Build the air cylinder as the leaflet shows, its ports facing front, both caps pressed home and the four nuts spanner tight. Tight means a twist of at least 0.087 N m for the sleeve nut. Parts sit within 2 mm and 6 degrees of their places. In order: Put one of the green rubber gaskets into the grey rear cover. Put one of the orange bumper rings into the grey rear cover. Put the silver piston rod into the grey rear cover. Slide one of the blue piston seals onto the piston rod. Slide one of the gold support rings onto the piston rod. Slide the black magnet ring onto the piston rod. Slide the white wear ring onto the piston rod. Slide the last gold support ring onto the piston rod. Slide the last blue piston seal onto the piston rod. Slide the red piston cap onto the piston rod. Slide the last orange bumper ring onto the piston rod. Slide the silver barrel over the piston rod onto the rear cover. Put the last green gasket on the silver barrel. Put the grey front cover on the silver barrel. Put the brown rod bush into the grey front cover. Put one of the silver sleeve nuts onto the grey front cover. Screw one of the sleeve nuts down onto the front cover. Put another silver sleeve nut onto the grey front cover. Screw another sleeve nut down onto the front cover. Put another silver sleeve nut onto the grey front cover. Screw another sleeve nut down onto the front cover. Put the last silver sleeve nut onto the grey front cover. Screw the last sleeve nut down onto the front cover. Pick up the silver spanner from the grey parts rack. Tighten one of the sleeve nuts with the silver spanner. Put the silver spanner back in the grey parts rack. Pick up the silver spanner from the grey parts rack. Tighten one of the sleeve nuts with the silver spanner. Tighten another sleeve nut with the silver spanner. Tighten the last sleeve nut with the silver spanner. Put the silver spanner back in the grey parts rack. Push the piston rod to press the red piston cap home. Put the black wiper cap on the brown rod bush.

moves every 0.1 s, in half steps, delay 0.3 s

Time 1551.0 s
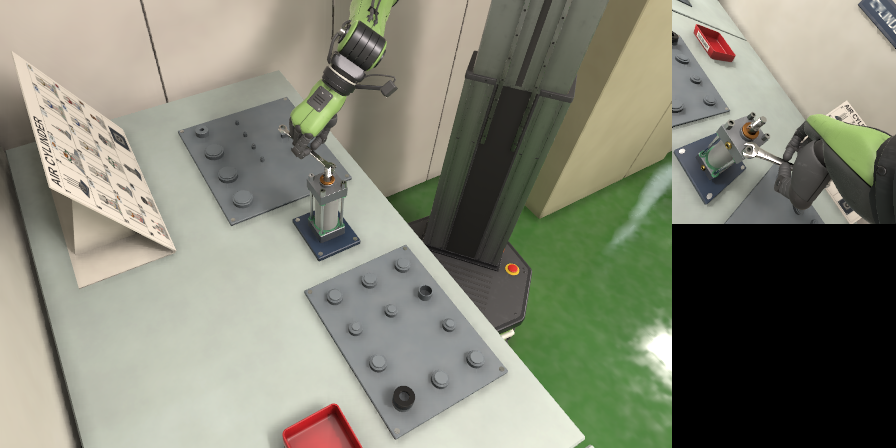C551 R491681438483598509432496427000t518539605i519560608m506544565r490542557e527639525

R505502510498510496500t500500501
R505502510500508497500
hold
hold
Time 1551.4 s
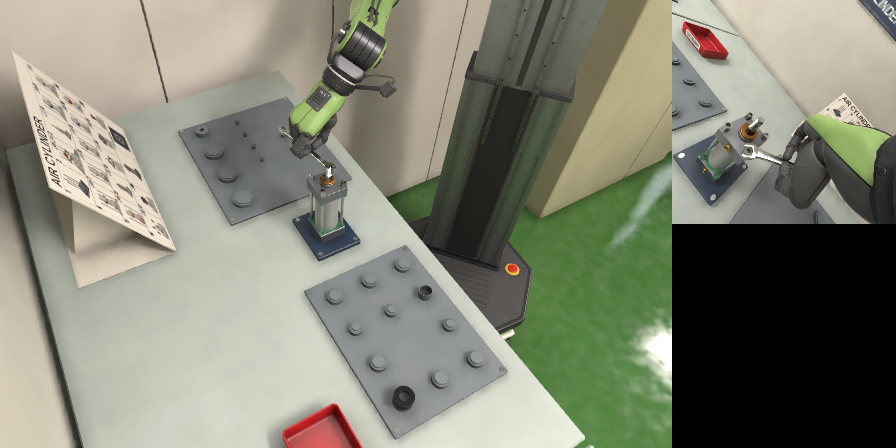C551 R492681439487599509428497431000t518540604i519561608m506544565r490542557e527639525

R502502507500500500500
hold
hold
hold
hold
